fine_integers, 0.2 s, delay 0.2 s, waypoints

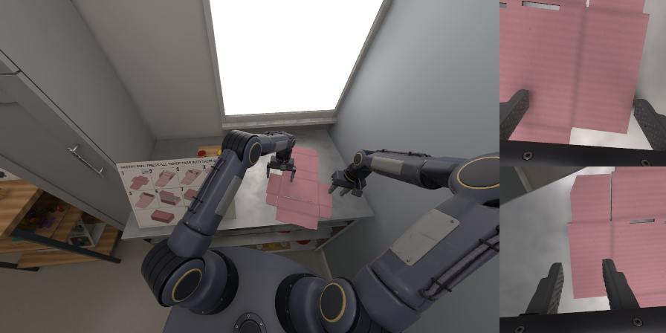R 493 -282 84, 0 8 -100, 0 100 8, 40. L 563 -31 21, -17 -5 -98, 0 100 -5, 110. Base. Head 12 52. Camera 48 14 740, 60 13 -79, 21 -98 0
49269,-28212,8431,-32,31381,1335,4004,56327,-3118,2103,-109,-29659,698,11000,0,0,0,2166,9012

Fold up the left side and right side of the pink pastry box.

49288,-28437,8160,-18,31388,1286,4004,56378,-2143,4240,-110,-29665,718,11000,12,-14,0,2164,9011
